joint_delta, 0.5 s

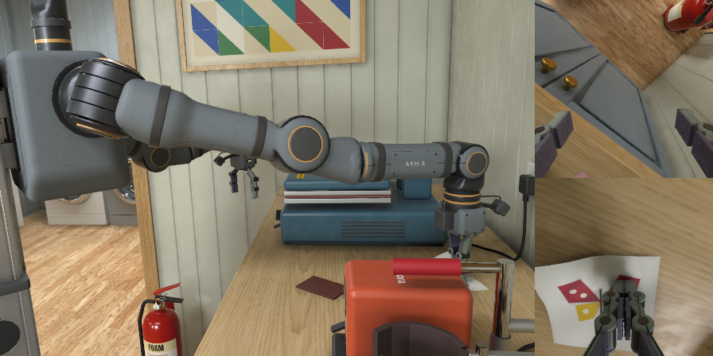R joints 65 23 19 10 -86 3, 630 -457 18, 1 0 -100, -41 -91 0, 0. L joints 51 10 51 6 -103 -6, 640 307 42, 0 0 -100, 0 100 0, 106. Torso joints 707. Camera -133 -893 400, 57 79 -21, 80 -59 -5

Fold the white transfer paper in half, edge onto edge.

R464505592514441512508 L500500501500500500500
